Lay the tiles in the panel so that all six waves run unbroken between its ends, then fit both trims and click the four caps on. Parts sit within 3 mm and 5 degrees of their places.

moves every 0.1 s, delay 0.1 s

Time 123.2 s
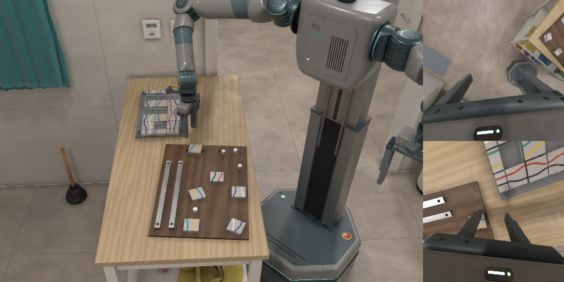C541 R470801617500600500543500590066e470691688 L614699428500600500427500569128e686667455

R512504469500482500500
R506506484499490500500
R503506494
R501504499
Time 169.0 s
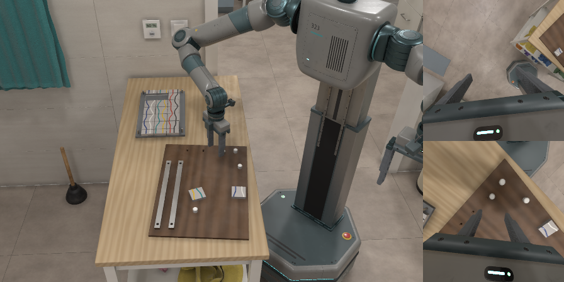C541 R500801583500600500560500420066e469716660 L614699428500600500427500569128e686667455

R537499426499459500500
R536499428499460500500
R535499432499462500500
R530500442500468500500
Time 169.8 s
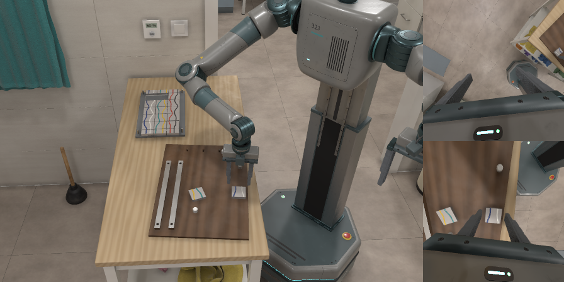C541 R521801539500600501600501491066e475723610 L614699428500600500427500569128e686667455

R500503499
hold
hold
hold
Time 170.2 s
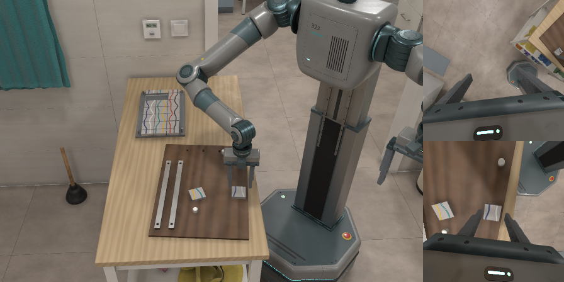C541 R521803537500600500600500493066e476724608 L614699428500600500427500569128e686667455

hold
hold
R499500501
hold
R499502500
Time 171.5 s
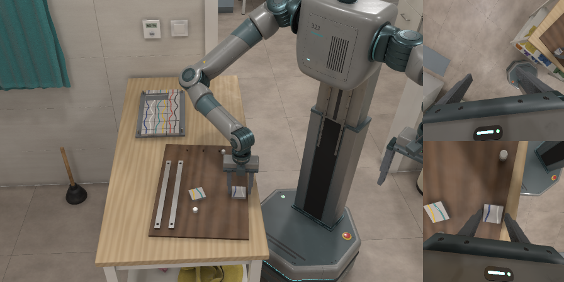C541 R521810536500600500600500493066e478727608 L614699428500600500427500569128e686667455

R499500501
R499500501500499500480
hold
R500499501
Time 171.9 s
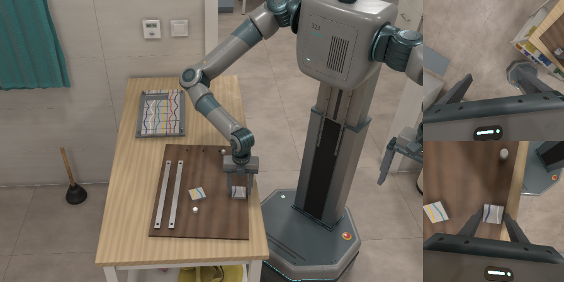C541 R521811535500600500600500493054e479727608 L614699428500600500427500569128e686667455

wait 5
R500499502
hold
hold
R499493502
R498486503
R495475507
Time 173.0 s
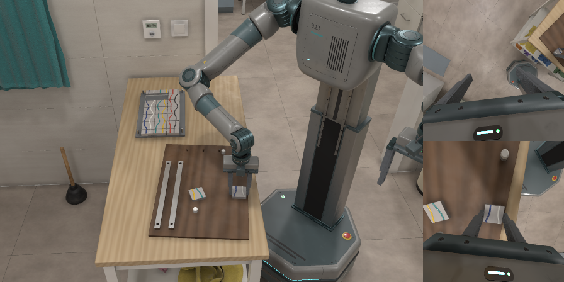C541 R521810536500600501600500494054e478727608 L614699428500600500427500569128e686667455

R491470515
R482472532e479480527
R471479549e475478546
R461488562500499500500e474478563
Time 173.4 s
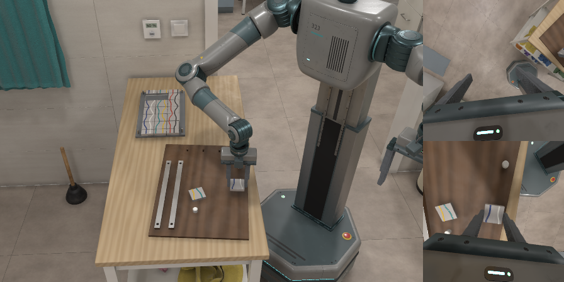C541 R518802540500600500600500494054e474722612 L614699428500600500427500569128e686667455

R456495570e477477574
R453499574500498500500
R453500574
R453500575
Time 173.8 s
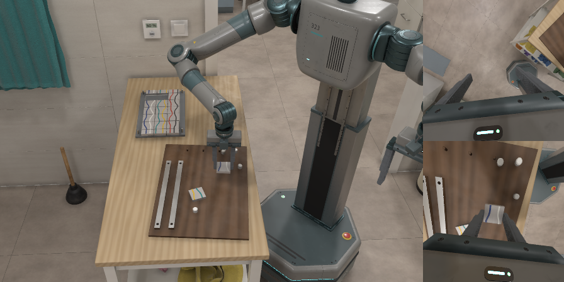C541 R504799562500600500600500495054e466714637 L614699428500600500427500569128e686667455

R454499575501499500500
R453499576501499500500
R452498576e506461571
R450498577500499500500e510457569
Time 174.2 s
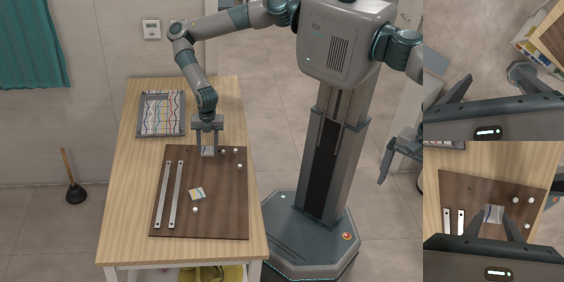C541 R488799587500600500600500497054e465704665 L614699428500600500427500569128e687667455

R449498577500499500500
R450499576500498500500
R451501576
R452500574500499501500
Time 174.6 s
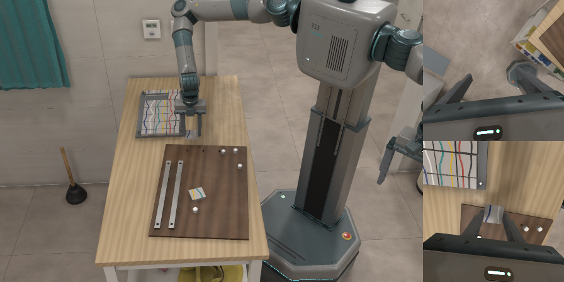C541 R471799614501600500600499498054e470689688 L614699429500600500427500569128e686667455

R451499573500499501500
R451499571
R452500571500499501500
R454498571500498501500
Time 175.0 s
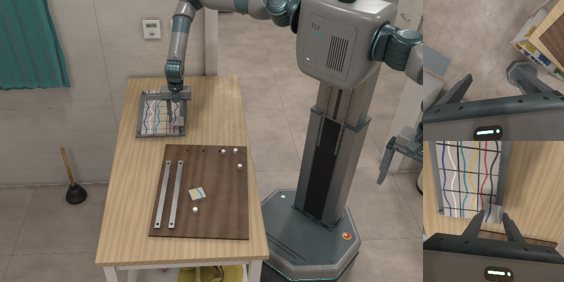C541 R457799636500600500600500500054e477679702 L614699429500600500427500569128e686667455

R455496573
R456495573
R457497572501499501500
R456498572
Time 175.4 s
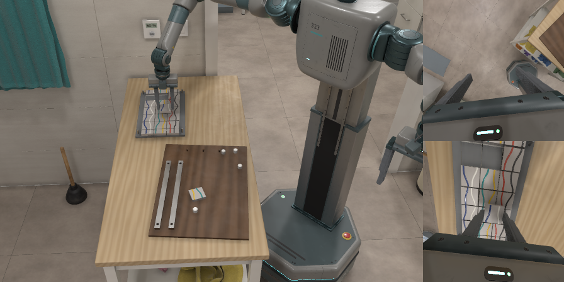C541 R439799664500600500600500501054e481672709 L614699429500600500427500569128e686667455

R457499571501498501500
R461501564
R469505553
R480510537
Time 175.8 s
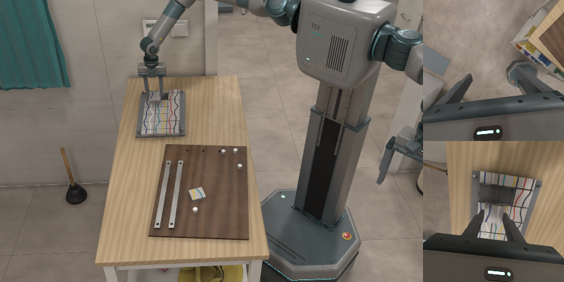C541 R425799688500600500600500503054e482672709 L614699429500600500427500569128e686667455

R489513522
R495512510
R498508504
hold
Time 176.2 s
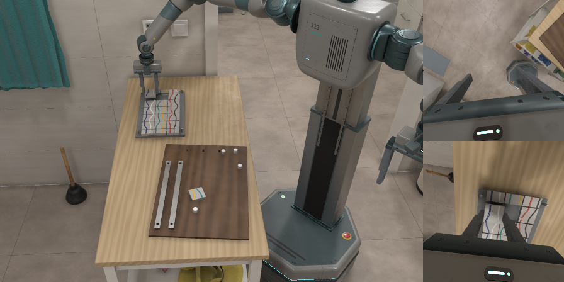C541 R419803698500600500600500503054e480676707 L614699429500600500427500569128e686667455

hold
hold
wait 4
R502498499
hold
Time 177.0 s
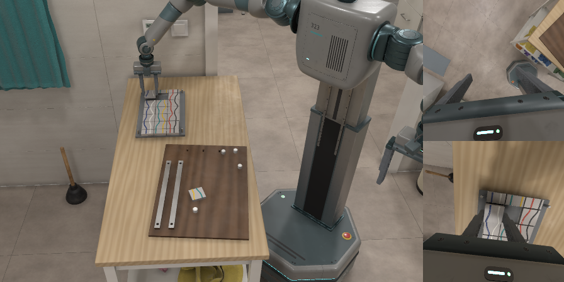C541 R419804698499600500600501503054e480677706 L614699429500600500427500569128e686667455

hold
hold
R501503500499499499500
R502507499
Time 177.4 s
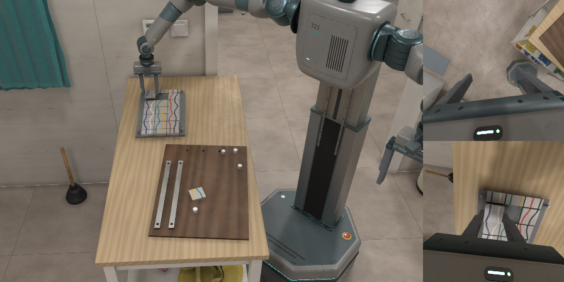C541 R419804698499600500600501503054e480677706 L614699429500600500427500569128e686667455

R502511499
R502511500
R501509500
R501505501
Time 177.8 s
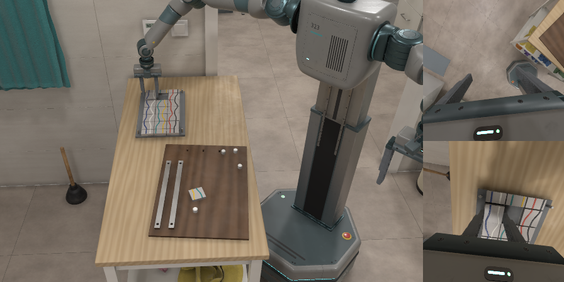C541 R419808697501600499600500504054e479680705 L614699429500600500427500569128e686667455

hold
R501500501501500501515
R501500500501500500508
hold
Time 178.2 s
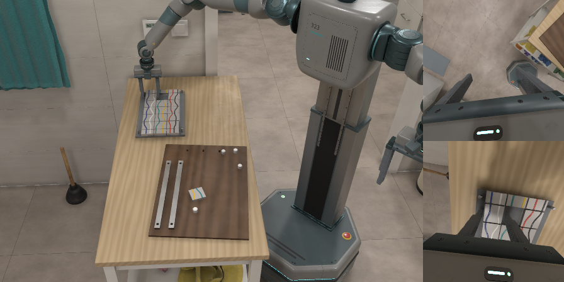C541 R419809697500600500600500504069e479681704 L614699429500600500427500569128e686667455

R501499500500500500500
hold
hold
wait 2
R501493501
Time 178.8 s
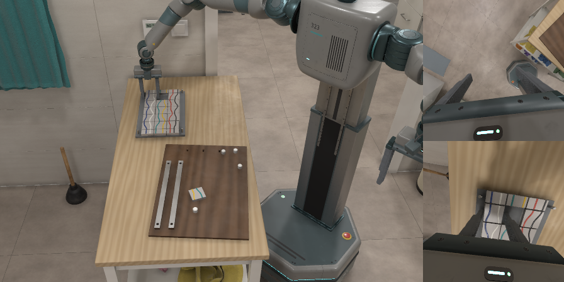C541 R419809697500600500600500504062e479681704 L614699429500600500427500569128e686667455

R502487500
R503478496
R506474489500500500504
R513478473500499500500
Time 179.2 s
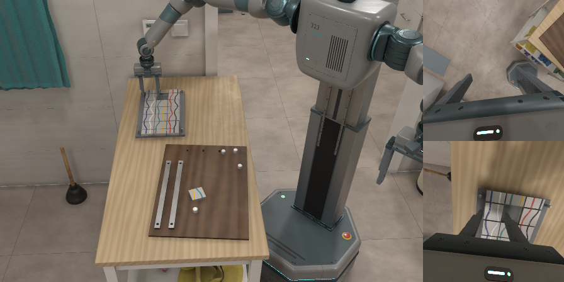C541 R419806697500600500600500504062e479678706 L613699429500600500427500569128e686667455

R520486457500498500500
R525494439499497500500
R527497430499496500500
R530499424500496500500
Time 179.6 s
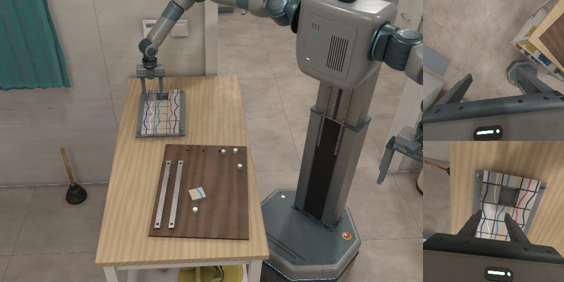C541 R426801681500600500600500507066e481674708 L614699429500600500427500569128e686667455

R531499423500496500500
R529499422500496500500e486514481
R527500423499496500500
R528499421499496500500
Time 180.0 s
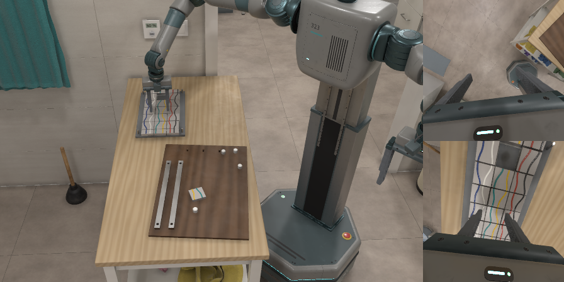C541 R435801656500600500599500511066e478677705 L614699429500600500427500569128e686667455

R531498419500496499500
R531498421500496499500
R531497420500496500500
R533497421500496500500
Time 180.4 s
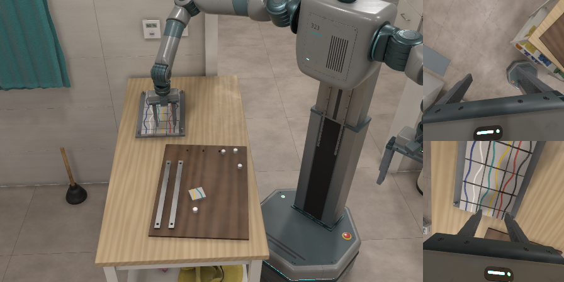C541 R444800628500600500599500516066e472684694 L614699428500600500427500569128e686667455

R535497423500496500500
R534499424499496500500e483524445
R533501424499496500500
R531501423499496500500
